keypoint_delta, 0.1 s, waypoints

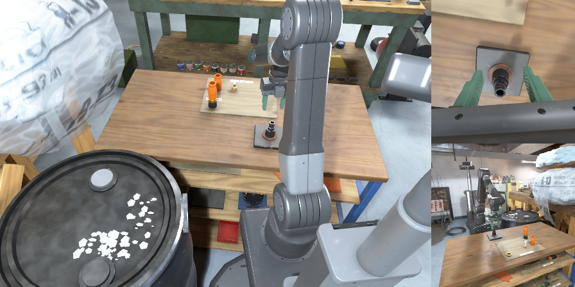R 219 752 880, 0 100 0, 99 0 10, 56. Base. Camera 1725, 0 74 67, 100 0 0

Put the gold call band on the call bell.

R506501555500500500500500499 B500500499
